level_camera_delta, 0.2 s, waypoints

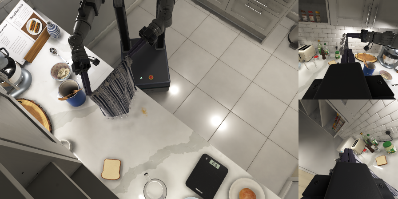R -258 849 342, 30 8 -95, -61 79 -12, 2. L -87 849 526, -67 8 -73, -74 -15 66, 2. Camera 1343, 0 94 34, 100 0 0

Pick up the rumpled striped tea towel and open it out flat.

R477500518500500500498 L478500519510512508498
